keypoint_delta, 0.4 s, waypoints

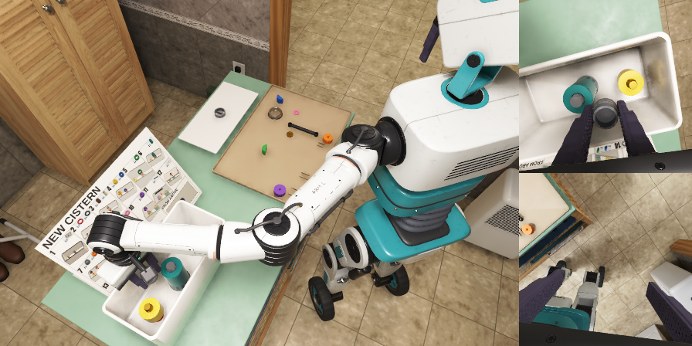R 557 670 884, 0 100 0, 96 0 30, 128. L -272 836 258, 1 100 2, -54 2 -84, 37. Base. Camera 1849, 0 83 55, 100 0 0

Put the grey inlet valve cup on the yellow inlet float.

R500500500500500500500500500 L485502475509500501489502490 B500500500
